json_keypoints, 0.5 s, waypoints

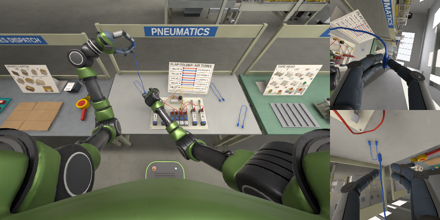R 669 150 220, 52 53 -67, -71 70 0, 26, tips 0 -22 146, 12 21 146, -12 21 147. L 653 166 628, 47 -83 -31, 15 -27 95, 8, tips 0 13 145, 12 -11 146, -12 -11 146. Base. Head 0 60. Camera 102 2 937, 50 0 -87, 0 -100 0
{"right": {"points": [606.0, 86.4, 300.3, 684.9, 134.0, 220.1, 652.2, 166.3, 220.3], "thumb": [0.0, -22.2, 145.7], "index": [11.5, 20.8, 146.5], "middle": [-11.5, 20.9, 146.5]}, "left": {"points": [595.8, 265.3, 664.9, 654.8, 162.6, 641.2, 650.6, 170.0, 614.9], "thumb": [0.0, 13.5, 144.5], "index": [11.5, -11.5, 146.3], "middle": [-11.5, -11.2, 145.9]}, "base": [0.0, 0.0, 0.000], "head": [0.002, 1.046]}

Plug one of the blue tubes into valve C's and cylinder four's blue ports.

{"right": {"points": [666.6, 106.8, 251.3, 736.9, 160.2, 166.8, 698.8, 186.7, 164.6], "thumb": [0.0, -22.1, 145.7], "index": [11.5, 21.6, 146.5], "middle": [-11.5, 21.2, 146.6]}, "left": {"points": [596.4, 265.4, 664.7, 654.8, 163.7, 637.4, 651.7, 169.0, 618.4], "thumb": [0.0, 0.1, 139.3], "index": [11.5, 2.2, 140.3], "middle": [-11.5, 1.5, 140.1]}}
